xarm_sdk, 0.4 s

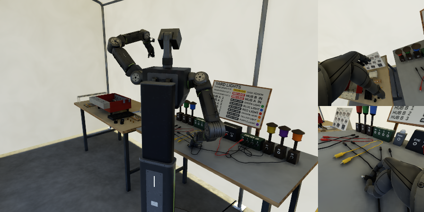R 233 -117 825, 7 55 -84, 99 -12 0, 3, tips 14 27 91, 15 47 92, 6 38 52, -9 36 47, -18 35 43. L 479 306 1465, 0 0 -100, -100 0 0, 81, tips 13 10 103, 18 -89 104, 3 -90 105, -11 -90 102, -24 -88 86. Base. Camera -1211 -461 1570, 89 37 -28, 38 -92 0
right.set_servo_cartesian([233.4, -117.0, 825.0, 179.9, -33.4, 83.0])
right.set_gripper_position(29)
right.move_thumb(14.3, 27.1, 90.7)
right.move_index(15.4, 47.1, 92.1)
right.move_middle(5.7, 37.7, 52.3)
right.move_ring(-8.7, 35.6, 46.8)
right.move_little(-17.9, 35.1, 42.8)
left.set_servo_cartesian([478.8, 306.1, 1465.0, 180.0, -0.1, -90.0])
left.set_gripper_position(850)
left.move_thumb(12.7, 10.4, 103.3)
left.move_index(17.7, -89.0, 104.2)
left.move_middle(3.3, -89.5, 105.2)
left.move_ring(-10.6, -90.1, 102.1)
left.move_little(-23.6, -87.9, 85.7)
base.move(0.0, 0.0, 0.0)

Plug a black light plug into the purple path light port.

right.set_servo_cartesian([231.9, -79.4, 822.9, 179.9, -33.4, 89.6])
right.set_gripper_position(0)
right.move_thumb(15.3, 33.4, 88.3)
right.move_index(17.4, 40.1, 88.1)
right.move_middle(5.7, 37.7, 52.1)
right.move_ring(-9.0, 35.8, 46.6)
right.move_little(-17.5, 35.1, 42.7)
left.set_servo_cartesian([479.6, 305.6, 1464.8, 180.0, 0.0, -90.0])
